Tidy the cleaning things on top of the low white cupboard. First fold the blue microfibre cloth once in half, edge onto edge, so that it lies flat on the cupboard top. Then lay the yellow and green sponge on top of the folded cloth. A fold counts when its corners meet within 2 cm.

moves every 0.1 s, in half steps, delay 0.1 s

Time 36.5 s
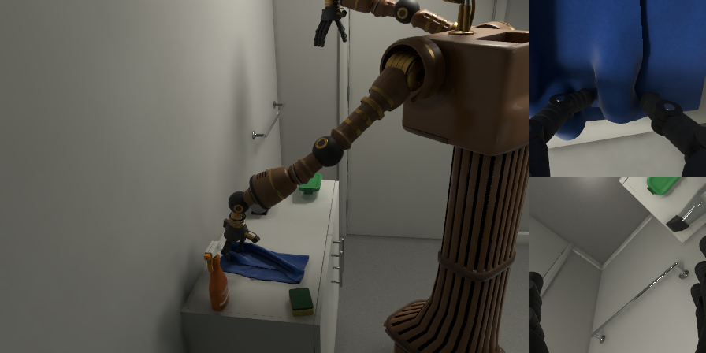C525 R567576756500600500417500444126t500425645i523574647m500574647r477574647e636546712 L455735584480597513443500418037t500528645i523398629m500473646r477398629e541636574

Lt500496500m500504500
Lt500496500m500504500
Lt500496500m500504500
L500498500t500496500m500504500
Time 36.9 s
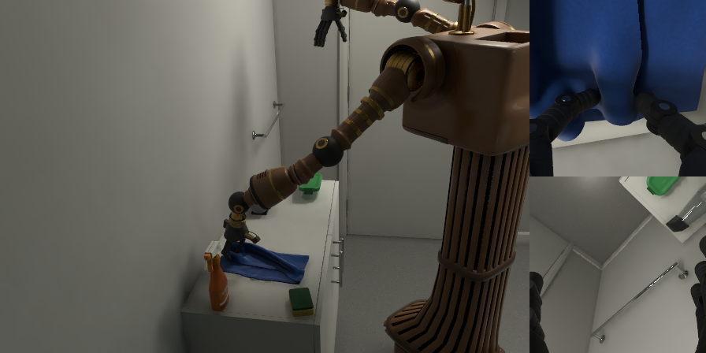C525 R567576755500600500417500444126t500425645i523574647m500574647r477574647e636546712 L455735583480597513443500418029t500524645i523398629m500477646r477398629e541636574

Re498510504 L500496500t500496500m500504500
L499486496t500496500m500504500
L495474489t500496500m500504500
L490472481t500496500m500504500
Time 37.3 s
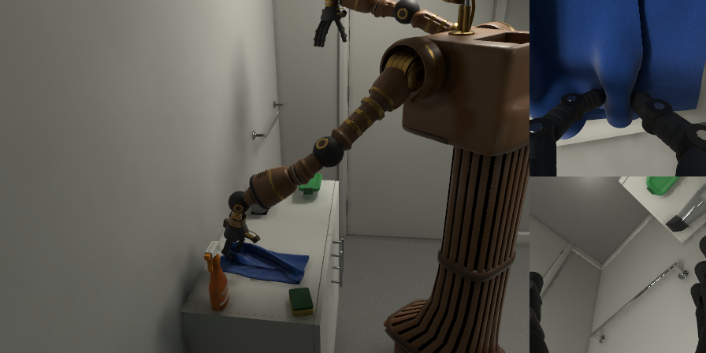C525 R567576755500600500417500444126t500425645i523574647m500574647r477574647e635547712 L454734583480597513443500418019t500519645i523398629m500482646r477398629e541636572

L487476476t500496500m500504500
L490486483t500496500m500504500
Lt500496500m500504500
Lt500496500m500504500
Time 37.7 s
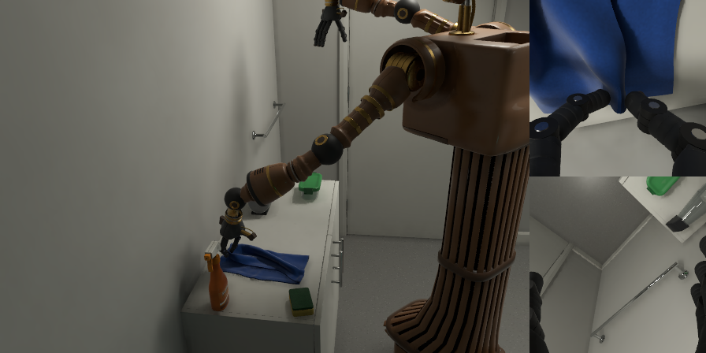C525 R567576755500600500417500444126t500425645i523574647m500574647r477574647e635547712 L452729579480597513443500418011t500515644i523398629m500487646r477398629e540633570

Lt500496500m500504500
L502498500t500496500m500505500
Lt500496500m500505500
L495494495503498504500t500495500m500506500
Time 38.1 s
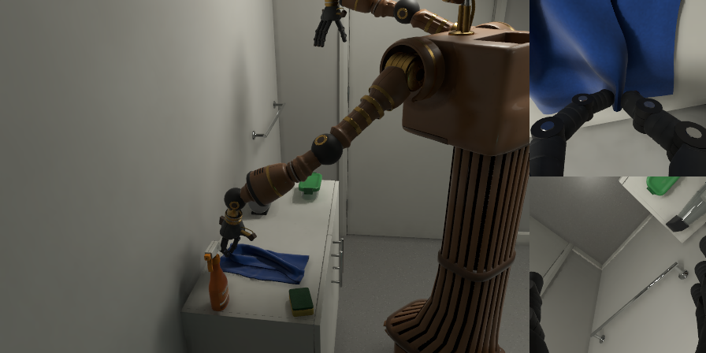C525 R567576755500600500417500444126t500425645i523574647m500574647r477574647e635547712 L452729579480597513443500418004t500512645i523398629m500490647r477398629e540633570

L485488488508490515500m500507499
L478494485513484524500t500494500m500508499
L477510489515484526500t500490496i500501501m500515493r500501501
L483526494513484522500t500481490i500504504m500528484r500505504
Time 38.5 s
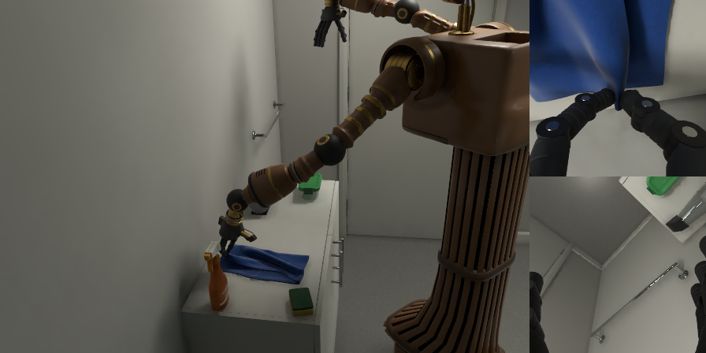C525 R567577756500600500417500444126t500425645i523574647m500574647r477574647e635547712 L450728578472595516447499415003t500511646i523398629m500491648r477398629e542632565

L488532497510488515500t500473485i500506505m500539474r500506505
L492526501507494511500i500506505r500506505
Li500506505r500506505
L500502500t500474485i500506505r500507505
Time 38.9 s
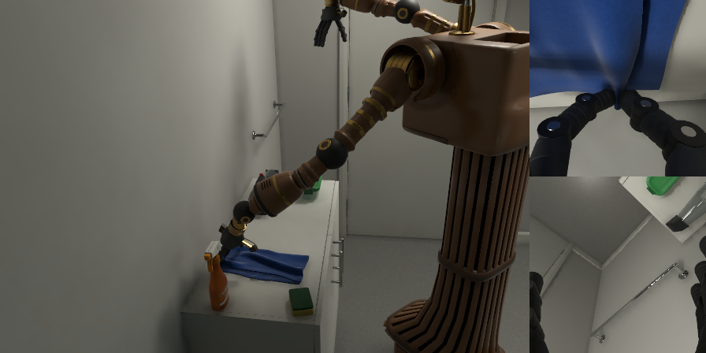C525 R567576755500600500417500444126t500425645i523574647m500574647r477574647e636547712 L446733577458588521456501410001t500510646i523402633m500492648r477402633e543636569

Li500507505r500507505
Lr500507504
L500496498r500507504
L499484494i500504502r500507504
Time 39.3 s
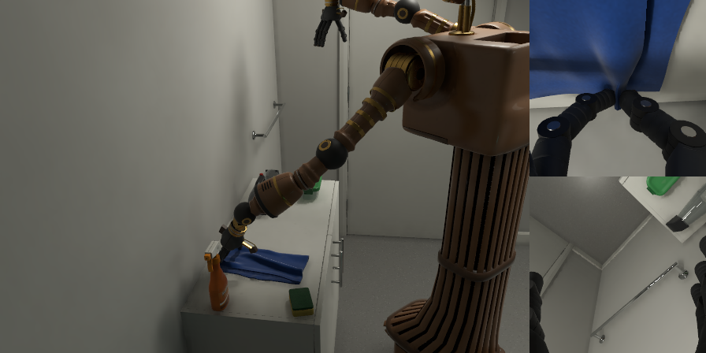C525 R567576755500600500417500444126t500425645i523574647m500574647r477574647e635547712 L446734577456587521457500410001t500510646i523410639m500492648r477411640e543637569

L498472488i500505503r500507504
L496476483498500500500i500505503
L492488483496498501500i500505502
L494504487i500503501
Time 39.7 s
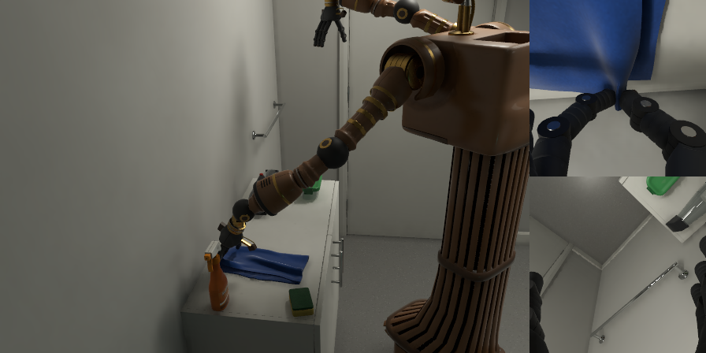C525 R567576756500600500417500444126t500425645i523574647m500574647r477574647e635547712 L445730574456588521457499410001t500510646i523415642m500492648r477419644e543634565

R502498500 L499514492i500502501
R498498500 L501512496i500504502
L500504498500500500500
Re500500498 Li500503501
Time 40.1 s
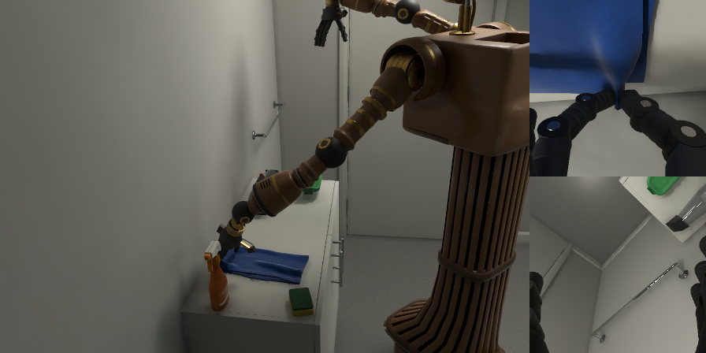C525 R567576755500600500417500444126t500425645i523574647m500574647r477574647e636548712 L444732573456587519457498410001t500510646i523419644m500492648r477420645e542635569

hold
hold
hold
L500500500
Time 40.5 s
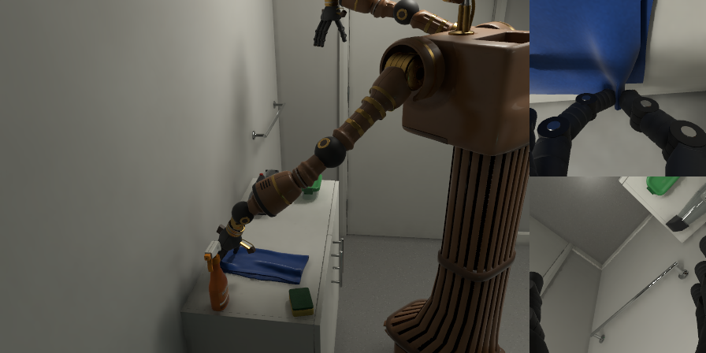C525 R567576755500600500417500444126t500425645i523574647m500574647r477574647e635548712 L444732572456588519457498410001t500510646i523422645m500492648r477420645e542635569

L500502502t500477487i500498499m500534478r500498499
Lt500490493i500488494m500517489r500490494
L502502500t500500498i500486492m500502497r500486492
R502498498 L502500498t500513499i500483489m500487499r500482487
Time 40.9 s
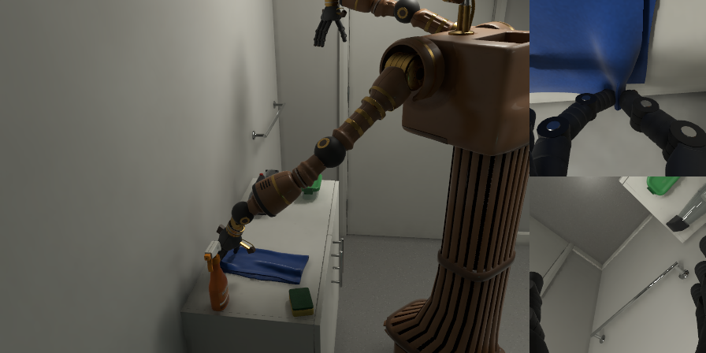C525 R567577756500600500417500444126t500425645i523574647m500574647r477574647e636546712 L444732573456588519457498410001t500510646i523419644m500492648r477418643e542635569

Lt500524499i500487491m500476499r500486489
R502498498 L500498500t500525499i500490492m500474499r500492493
R501500504 L499498504t500515500i500494495m500486500r500492493
Lt500505500m500496500r500493494
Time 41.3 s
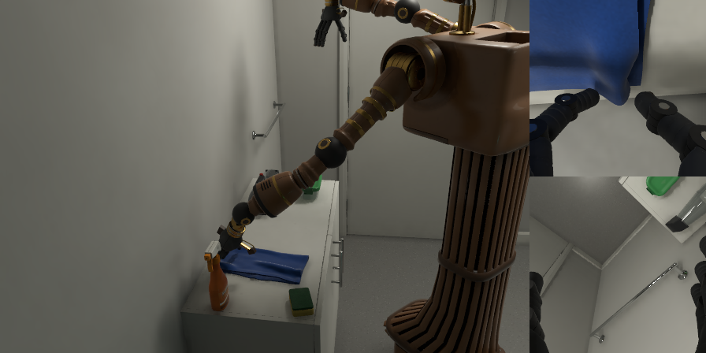C525 R567576755500600500417500444126t500425645i523574647m500574647r477574647e636546712 L444732572456587519457498410038t500528645i523401632m500472646r477403634e542635569

Li500498498r500496496
Lm500502500r500499499
L502498498t500502500m500498500
L502496498
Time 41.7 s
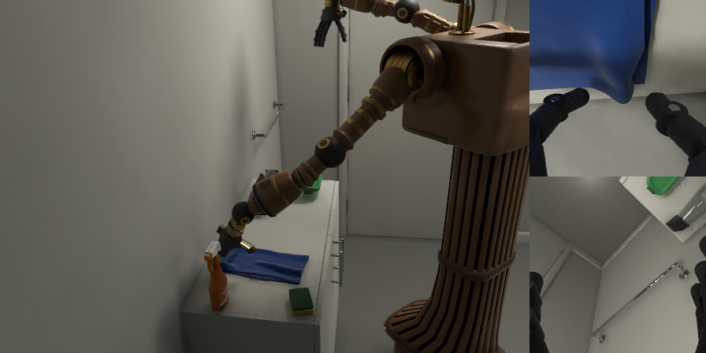C525 R567576756500600500417500444126t500425645i523574647m500574647r477574647e636546712 L444732573456588519457498410047t500533645i523398629m500468646r477397629e542635569

L501482496498500498500
L501460496497500492500
L509448495492500481500
L517448492489500472500
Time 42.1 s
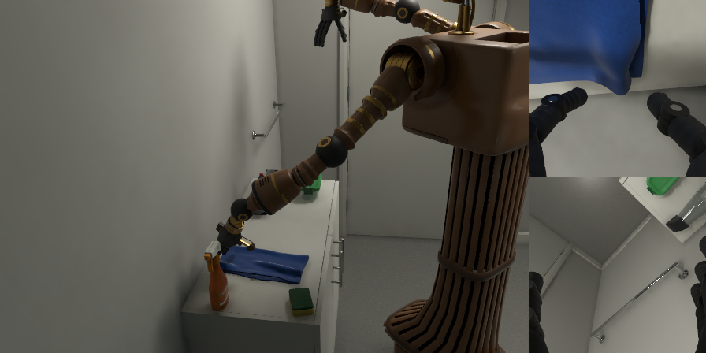C525 R567576756500600500417500444126t500425645i523574647m500574647r477574647e636546712 L444728572458589518457498410051t500535645i523398629m500466646r477397629e543632564

L515460492489500474500
R502498498 L507480495
hold
L502500498
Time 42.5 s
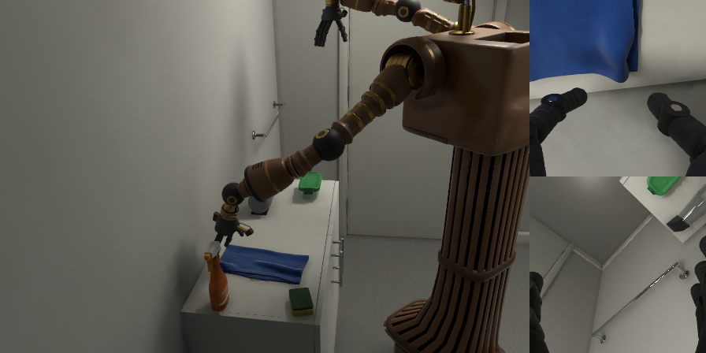C525 R568576756500600500417500445126t500425645i523574647m500574647r477574647e636545712 L447720571472595512457499410051t500535645i523398629m500466646r477397629e540626562

L500500498
hold
hold
L522498487490506497500t500509500m500491500
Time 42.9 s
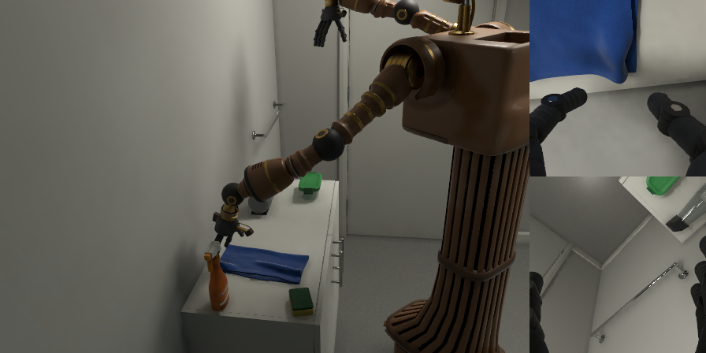C525 R567576756500600500417500444126t500425645i523574647m500574647r477574647e635548712 L447720571472595512457499410051t500535645i523398629m500466646r477397629e540626562

L542498473479512491500t500514500m500486500
R502498498 L546496470473516491500
L544496469473518489500m500493500
L544498473473520489500t500504500
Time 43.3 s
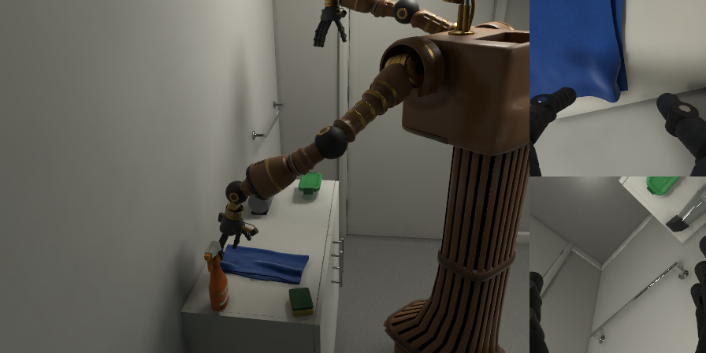C525 R567577756500600500417500444126t500425645i523574647m500574647r477574647e635547712 L454720566477597501450489414072t500545645i523398629m500455646r477397629e542621555

R500500502 L541498477475520487500
R499502504 L541498477476520485500
L541498475476522485500
R502498500 L546498472476522485500
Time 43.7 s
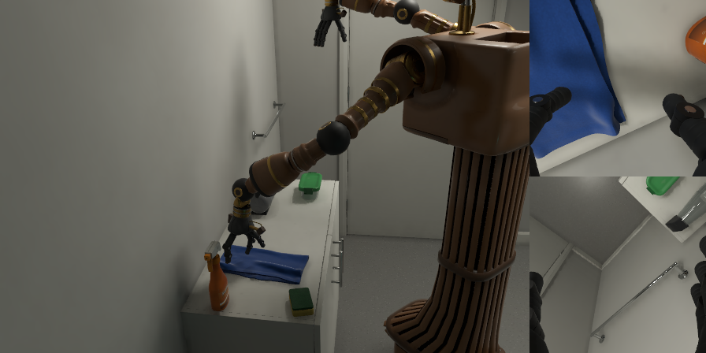C525 R567576755500600500417500444126t500425645i523574647m500574647r477574647e635547712 L463720560485598485436479426078t500549645i523398629m500453646r477397629e542616551

L548498468476520485500
L547498466476520483500
L549500466478522481500
L548500468480522481500
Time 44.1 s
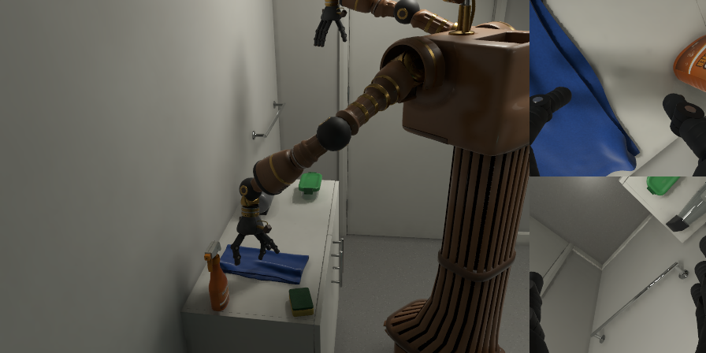C525 R567576755500600500417500444126t500425645i523574647m500574647r477574647e635547712 L473720553493595469423475442078t500549645i523398629m500453646r477397629e542613548

L548500468480520481500
L550500468480520479500
L551500466480522479500
L551500464482522480500
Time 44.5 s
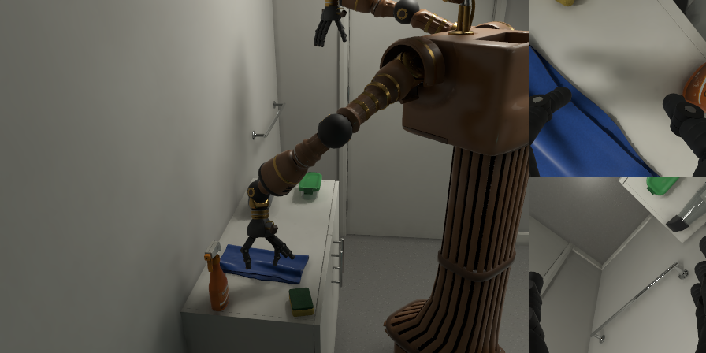C525 R567576756500600500417500444126t500425645i523574647m500574647r477574647e635547712 L483720546499590457412478457078t500549645i523398629m500453646r477397629e543610546

L553502464485522478500
L555504465485522476500
L555506463485520476500
L557508461488518480500
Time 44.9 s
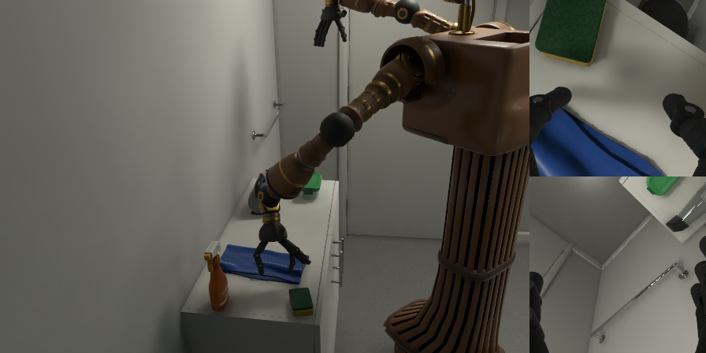C525 R567576755500600500417500444126t500425645i523574647m500574647r477574647e635547712 L496720537505583444403491478078t500549645i523398629m500453646r477397629e544608544

L560510459494516485500
L555512463501508492500
L546514468506502499500
L529510481506500503500
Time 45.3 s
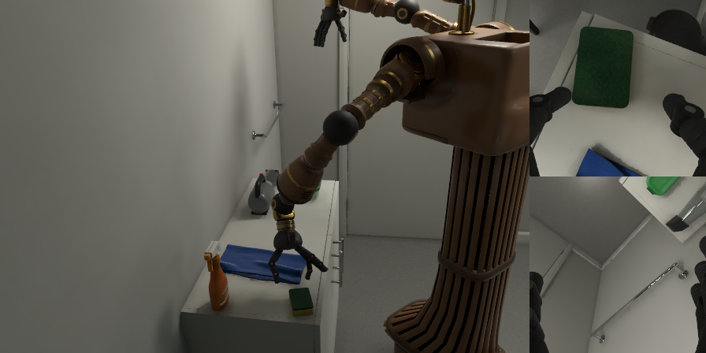C525 R567576755500600500417500444126t500425645i523574647m500574647r477574647e635547712 L508723529507579440401501489078t500549645i523398629m500453646r477397629e546605541

hold
hold
R500500498 L500498500
hold
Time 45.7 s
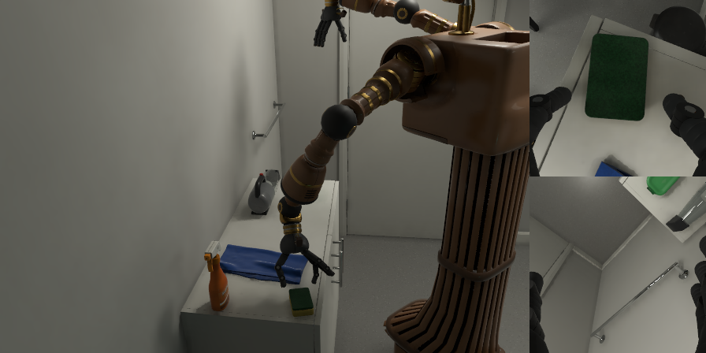C525 R567576756500600500417500444126t500425645i523574647m500574647r477574647e636547712 L512724526506581441401500489078t500549645i523398629m500453646r477397629e545602541

R502498498 L500500498
R500498500 L500500498
hold
hold
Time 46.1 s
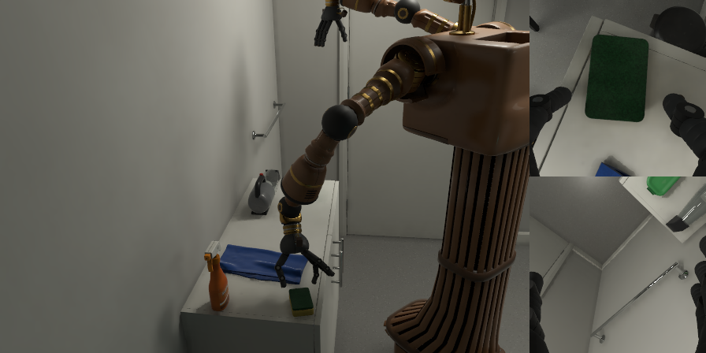C525 R567576755500600500417500444126t500425645i523574647m500574647r477574647e636547712 L512724526506581442401500489078t500549645i523398629m500453646r477397629e545602541

hold
hold
L500518486500502500500
L502538472500504500500
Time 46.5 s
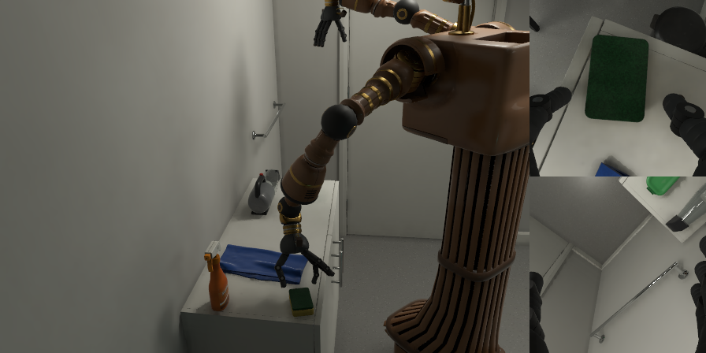C525 R567576755500600500417500444126t500425645i523574647m500574647r477574647e635547712 L512724526507581442401500489078t500549645i523398629m500453646r477397629e545602541

L506546472
R500498498 L505542478
L502534486
L501526490
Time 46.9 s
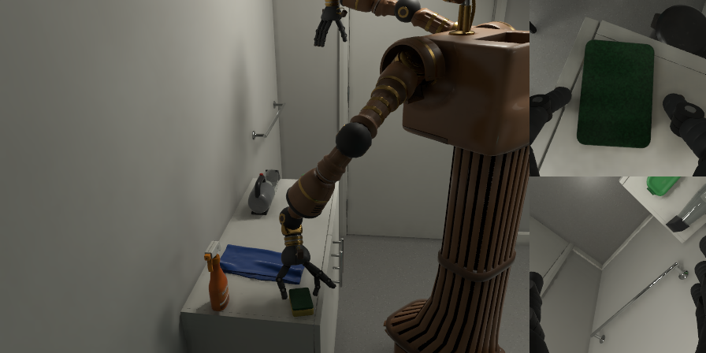C525 R567576755500600500417500444126t500425645i523574647m500574647r477574647e636546712 L512732521506581442400500490078t500549645i523398629m500453646r477397629e555616537

L502514496
hold
L500500500
Lt500495500m500504500
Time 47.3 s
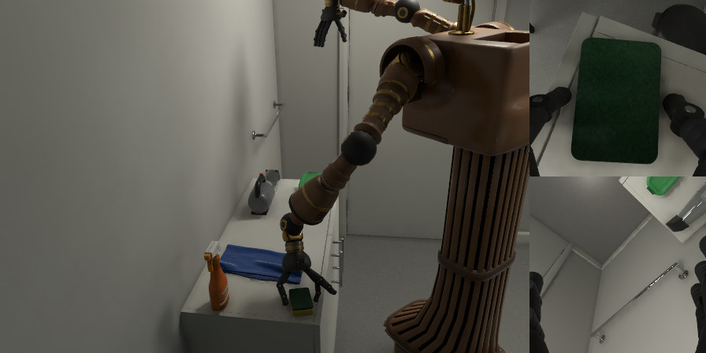C525 R567577756500600500417500444126t500425645i523574647m500574647r477574647e636546712 L512736520506581441400500490078t500549645i523398629m500453646r477397629e558621538

Lt500494500m500505500
Lt500495500m500505500
Lm500505500
Lt500496500m500505500
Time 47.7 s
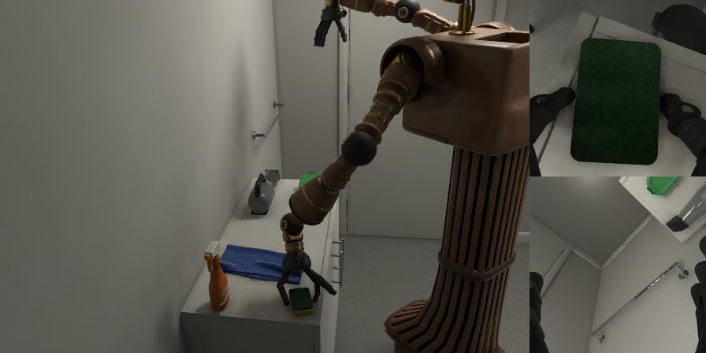C525 R567576755500600500417500444126t500425645i523574647m500574647r477574647e636546712 L512736520506581441400500490070t500544645i523398629m500457646r477397629e558621538

Lt500496500m500505500
Lt500499500m500502500
Lt500493500i500501501m500511499r500503502
Lt500485498i500503503m500523496r500505505
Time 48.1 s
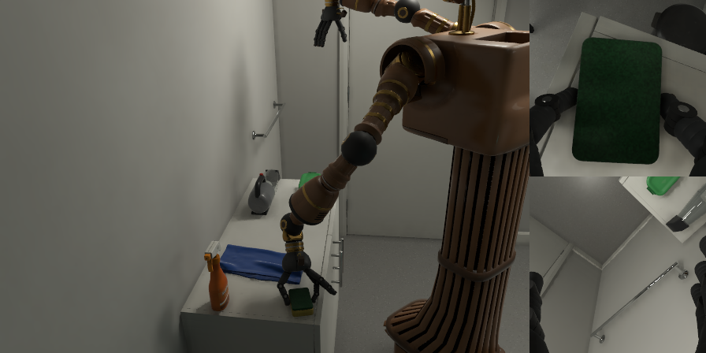C525 R567576755500600500417500444126t500425645i523574647m500574647r477574647e636546712 L512736520506581441400500490063t500542645i523398629m500461646r477397629e558621538

Lt500479496i500506505m500530492r500506505
Lt500477495i500506505m500530491r500506505
Lt500475493i500506505m500530489r500506505
Lt500477494i500506505m500526490r500506505
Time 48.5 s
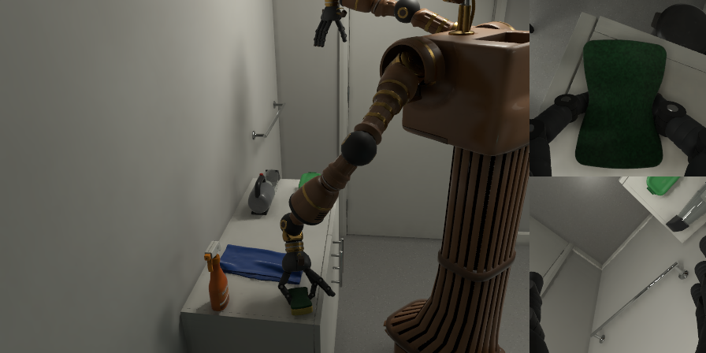C525 R567576756500600500417500444126t500425645i523574647m500574647r477574647e636546712 L512736520506581441400500490031t500529643i523403634m500480643r477404635e558621538

L500492500t500483496i500507505m500519494r500507505
L500484500t500490498i500507504m500511497
L499474506t500494499i500507504m500507499
L500464514t500496500i500507504m500505499r500503502
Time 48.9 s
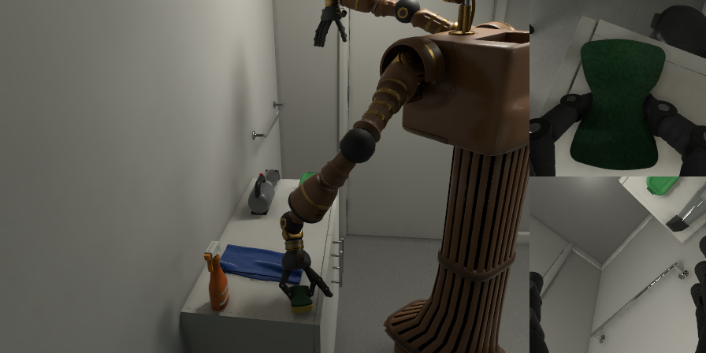C525 R567576755500600500417500444126t500425645i523574647m500574647r477574647e636546712 L512734520506581441400500490023t500523643i523411639m500482644r477411640e557619537

L499460526t500497500i500507504m500504499
L497462536t500498500i500504502m500504499r500501500
L499476526t500498500i500499499m500504499r500497498
Li500494496m500505499r500495497
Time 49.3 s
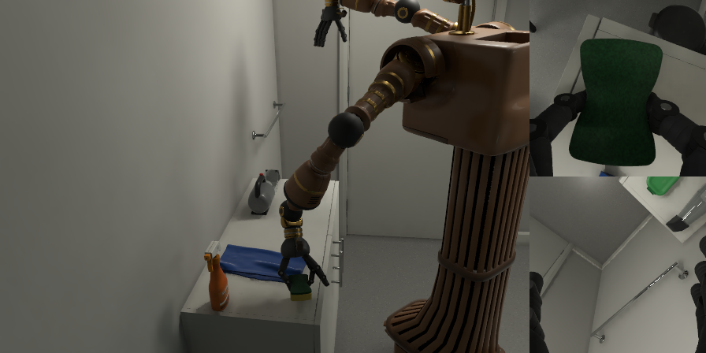C525 R567576755500600500417500444126t500425645i523574647m500574647r477574647e636546712 L512726526505581441400499491033t500526645i523418643m500475647r477413641e549607539

Lt500497499i500491495m500505499r500496497
L501498496t500497499i500491495r500495496
R502496496 Li500492495m500506499r500493495
L500500500i500494496m500506499r500491493
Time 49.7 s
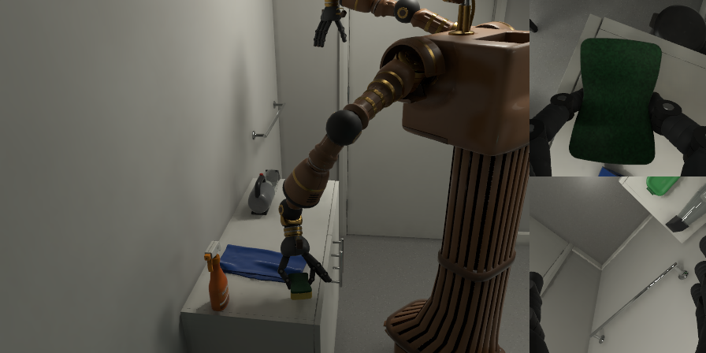C525 R567576755500600500417500444126t500425645i523574647m500574647r477574647e636546712 L512726526506581441400500490038t500529645i523408638m500473647r477410639e548605539

L500500502i500495496r500491493
Li500496497
Lt500496500i500497497r500495496
R502498498 Li500497498m500507499
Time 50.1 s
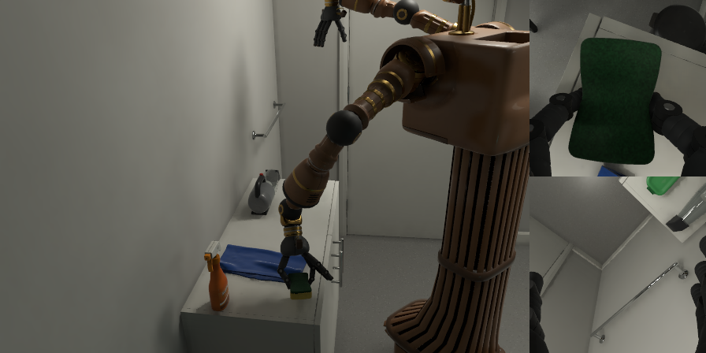C525 R567576756500600500417500444126t500425645i523574647m500574647r477574647e635548713 L512726526506581441400500490040t500529645i523402633m500471648r477402633e548606539

R502498496
R501498496 L502500496r500498498
Li500499499m500507498
hold
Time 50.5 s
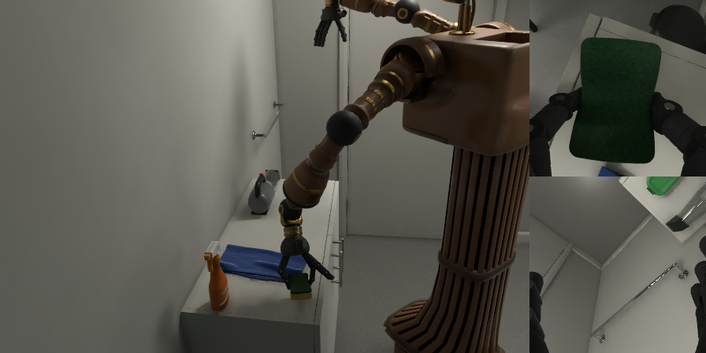C525 R567576755500600500417500444126t500425645i523574647m500574647r477574647e635547712 L512726526506581441400500490041t500530646i523400631m500471648r477400631e548606539

hold
L482490528
L460482557
L446480578
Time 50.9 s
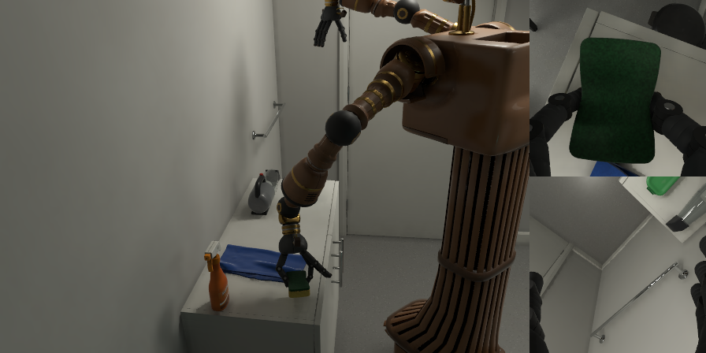C525 R567576755500600500417500444126t500425645i523574647m500574647r477574647e635547712 L509725530505581441400500490042t500530646i523401632m500471648r477401632e547606540

L443484583
L443488583
L446494580
L446498578
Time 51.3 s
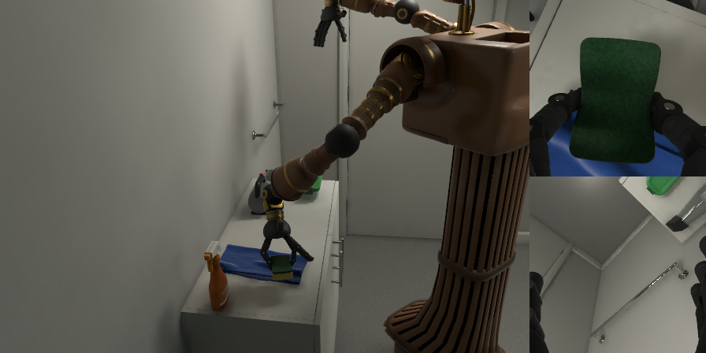C525 R567576755500600500417500444126t500425645i523574647m500574647r477574647e635547712 L498722546506581442400500490042t500530646i523401632m500471648r477401632e548617545

L448502576
L448508576
L448514576
L455522569
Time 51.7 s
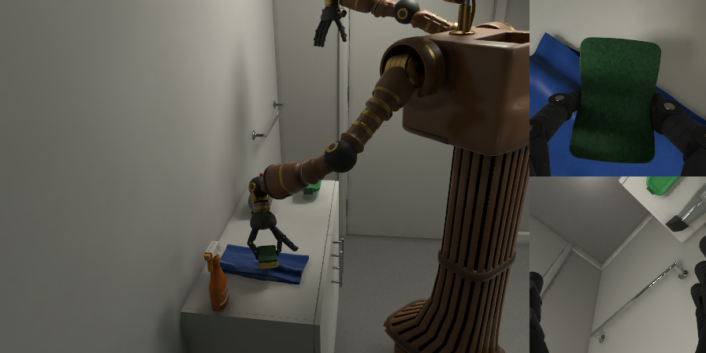C525 R567576755500600500417500444126t500425645i523574647m500574647r477574647e635547712 L485723565506581442401501490042t500530646i523401632m500470648r477401632e549635559

L465528552
L478532531
L490532513
L500528502
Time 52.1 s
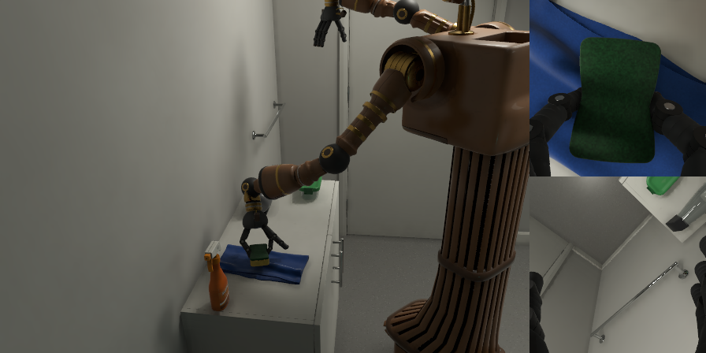C525 R567576756500600500417500444126t500425645i523574647m500574647r477574647e635547712 L478729575506581441401501490042t500530646i523401632m500470648r477401632e547645578

L502522498
L500514498t500498499i500497497m500505499r500496497
R502498498 Lt500507500i500496497m500495500
L502500498t500517499m500485499
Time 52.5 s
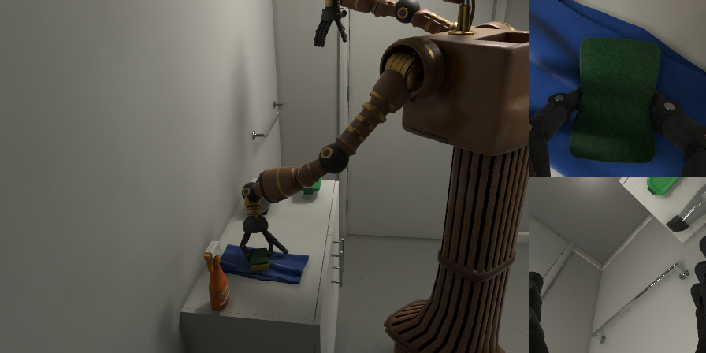C525 R567576756500600500417500445126t500425645i523574647m500574647r477574647e636546712 L478733575506581441400500491044t500531646i523401632m500470648r477399631e547646583

Lt500518499m500483499
L500500500t500516498m500485498
R500500500 Lt500509499m500492499
Lt500504500m500497500
